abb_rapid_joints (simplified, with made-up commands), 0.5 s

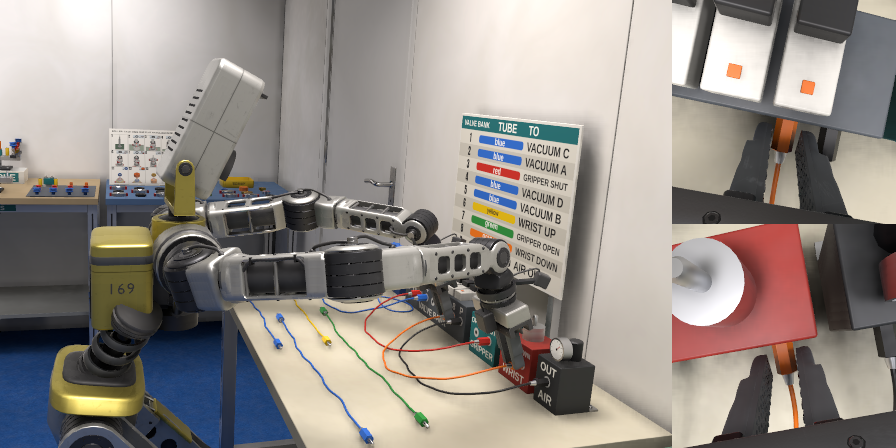R joints 109 47 -110 71 -84 69 -159, 606 -339 61, 36 1 -93, 3 -100 0, 21. L joints 101 -12 -101 40 -90 76 -127, 607 -69 56, 37 0 -93, -1 -100 0, 21. Torso joints 240. Base. Camera -87 -1348 521, 31 93 -19, 95 -31 6
T_ROB_R: MoveAbsJ [109.0,47.3,-110.1,71.2,-83.7,68.9,-159.0], v10, fine, tool0;
T_ROB_R: g_MoveTo 20.5;
T_ROB_L: MoveAbsJ [101.1,-11.8,-101.4,40.3,-90.0,75.9,-127.4], v10, fine, tool0;
T_ROB_L: g_MoveTo 20.5;
Set_torso [240.0];
Set_base [0.0,0.0,0.0];

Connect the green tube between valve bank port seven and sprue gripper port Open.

T_ROB_R: MoveAbsJ [114.5,51.8,-110.2,79.4,-85.5,73.9,-150.2], v100, fine, tool0;
T_ROB_L: MoveAbsJ [106.6,-6.5,-100.7,52.8,-89.1,80.7,-115.7], v100, fine, tool0;
Set_base [0.2,0.0,0.0];
